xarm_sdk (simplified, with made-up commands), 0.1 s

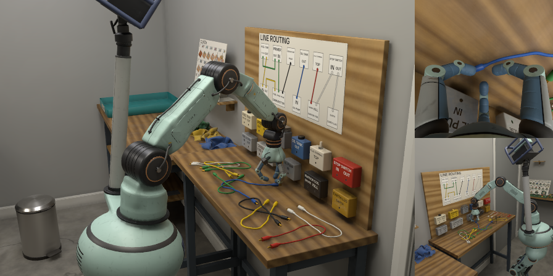R 523 193 21, 0 0 -100, -17 99 0, 32, tips 0 -24 132, 21 12 132, -21 12 133. Base. Camera -278 -1259 714, 33 90 -29, 94 -35 -2
arm.set_servo_cartesian([522.8, 193.2, 21.0, 179.9, 0.2, -170.4])
arm.set_gripper_position(193)
arm.move_thumb(0.0, -24.1, 132.3)
arm.move_index(21.3, 12.0, 132.5)
arm.move_middle(-20.6, 12.1, 132.7)
base.move(0.0, 0.0, 0.0)

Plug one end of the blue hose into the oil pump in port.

arm.set_servo_cartesian([524.1, 193.2, 46.9, 179.9, 0.2, -170.4])
arm.set_gripper_position(195)
arm.move_thumb(0.0, -24.0, 132.3)
arm.move_index(21.4, 12.1, 132.9)
arm.move_middle(-20.9, 12.1, 132.9)
